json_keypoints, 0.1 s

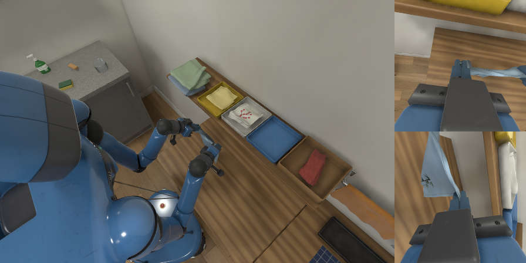R 509 -55 275, 75 31 -59, 63 -6 77, 5. L 506 106 274, 72 -5 -69, -6 -100 0, 4. Base. Camera 205 -392 1138, 28 47 -84, 78 -62 -9
{"right": {"points": [419.2, -92.1, 346.0, 500.6, -54.2, 265.5, 516.7, -55.7, 285.0]}, "left": {"points": [419.4, 112.3, 357.7, 504.8, 94.4, 274.3, 506.3, 118.6, 274.2]}, "base": [0.0, 0.0, 0.000]}

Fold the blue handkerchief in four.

{"right": {"points": [419.2, -93.2, 346.1, 501.3, -55.2, 266.4, 515.5, -56.5, 283.5]}, "left": {"points": [419.7, 112.5, 357.7, 505.2, 96.9, 274.2, 506.5, 117.7, 274.3]}, "base": [0.0, -0.1, 0.000]}
